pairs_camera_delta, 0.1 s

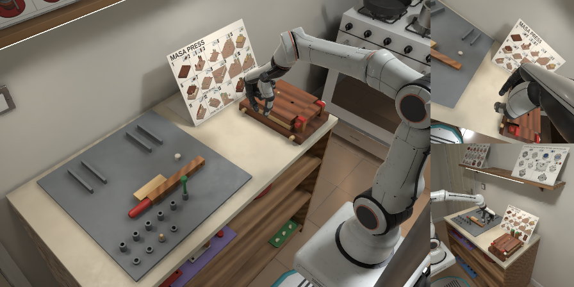R 156 -117 1340, 13 79 60, -63 -40 66, 9, tips 21 45 177, 22 89 178, 9 62 105, -14 57 94, -30 56 85. Base. Camera 1070, 1 -71 -71

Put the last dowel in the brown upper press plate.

position x=-24 y=+34 z=-34 rotation rx=-2.5 ry=-0.7 rz=-2.2 grip=-1 index index_x=-1 index_y=+0 index_z=+0 middle middle_x=+0 middle_y=+0 middle_z=+0 ring ring_x=+0 ring_y=+0 ring_z=+0 little little_x=+0 little_y=+0 little_z=-1 | base forward=+0 left=+0 turn_left=+0.0
